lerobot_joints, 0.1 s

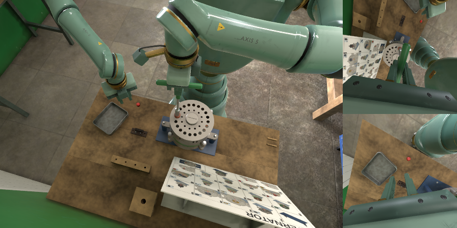R joints 85 66 -105 122 -133 85 -6, 366 -297 892, 0 0 -100, -65 76 0, 26. L joints 109 -1 -86 86 141 -116 45, 403 -76 1130, 0 0 -100, -99 -16 0, 14. Torso joints 358. Base. Camera 675 -20 1574, -40 -11 -91, -28 96 0
{"right_j1.pos": 84.6, "right_j2.pos": 66.1, "right_j3.pos": -104.8, "right_j4.pos": 122.0, "right_j5.pos": -132.6, "right_j6.pos": 85.2, "right_j7.pos": -6.1, "right_grip.pos": 24, "left_j1.pos": 109.1, "left_j2.pos": -0.8, "left_j3.pos": -86.3, "left_j4.pos": 85.8, "left_j5.pos": 141.5, "left_j6.pos": -116.1, "left_j7.pos": 45.4, "left_grip.pos": 13, "t1.pos": 357.6, "forward.pos": 0.0, "left.pos": 0.0, "turn_left.pos": 0.0}

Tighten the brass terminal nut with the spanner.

{"right_j1.pos": 84.5, "right_j2.pos": 66.1, "right_j3.pos": -104.8, "right_j4.pos": 122.0, "right_j5.pos": -132.6, "right_j6.pos": 85.1, "right_j7.pos": -6.1, "right_grip.pos": 24, "left_j1.pos": 106.3, "left_j2.pos": -0.7, "left_j3.pos": -83.1, "left_j4.pos": 86.3, "left_j5.pos": 140.4, "left_j6.pos": -119.7, "left_j7.pos": 34.2, "left_grip.pos": 0, "t1.pos": 357.8, "forward.pos": 0.0, "left.pos": -0.1, "turn_left.pos": 0.0}
